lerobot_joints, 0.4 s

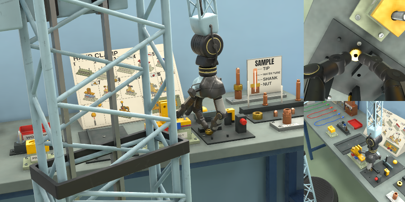R joints 73 74 -2 100 27 6 -110, 209 -564 38, 1 0 -100, 99 16 1, 11, tips 0 -17 176, 30 125 157, 0 17 178, -30 125 157. Torso joints 899. Camera -951 479 585, 79 -55 -28, -59 -81 -7
{"j1.pos": 73.3, "j2.pos": 74.1, "j3.pos": -2.5, "j4.pos": 100.0, "j5.pos": 26.6, "j6.pos": 6.4, "j7.pos": -109.5, "grip.pos": 7, "thumb_x.pos": 0.0, "thumb_y.pos": -17.4, "thumb_z.pos": 175.8, "index_x.pos": 30.3, "index_y.pos": 125.2, "index_z.pos": 156.6, "middle_x.pos": 0.0, "middle_y.pos": 17.3, "middle_z.pos": 177.5, "ring_x.pos": -30.3, "ring_y.pos": 124.6, "ring_z.pos": 156.9, "t1.pos": 899.0}

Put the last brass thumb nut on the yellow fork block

{"j1.pos": 75.3, "j2.pos": 74.2, "j3.pos": -2.5, "j4.pos": 100.4, "j5.pos": 25.5, "j6.pos": 6.0, "j7.pos": -110.3, "grip.pos": 6, "thumb_x.pos": 0.0, "thumb_y.pos": -17.8, "thumb_z.pos": 176.4, "index_x.pos": 30.3, "index_y.pos": 125.2, "index_z.pos": 156.7, "middle_x.pos": 0.0, "middle_y.pos": 15.4, "middle_z.pos": 178.2, "ring_x.pos": -30.3, "ring_y.pos": 124.3, "ring_z.pos": 156.8, "t1.pos": 898.3}
